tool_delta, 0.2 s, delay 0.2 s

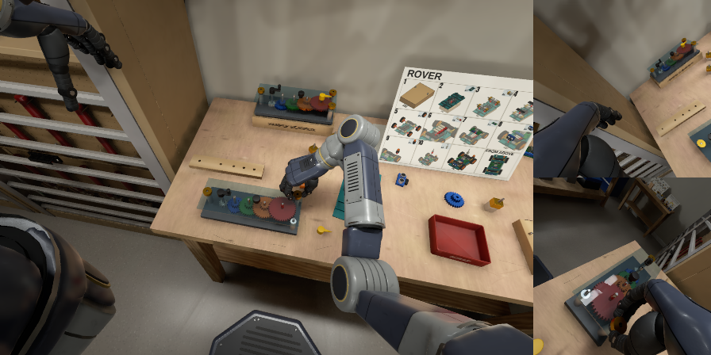R 87 599 360, 0 100 0, -99 0 -10, 17, tips 16 31 124, 23 62 124, 7 63 125, -10 43 56, -22 42 51. L -287 252 371, 0 100 0, -21 0 -98, 96, tips 15 12 123, 21 -106 124, 4 -106 125, -13 -107 122, -28 -104 102. Base. Head 12 55. Camera 685, 0 82 57, 100 0 0

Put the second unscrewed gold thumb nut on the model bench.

R499501497500500497485t498516494i499495498m499491496r500500500l500500500 L500500500500500500500 B500500500 E500500
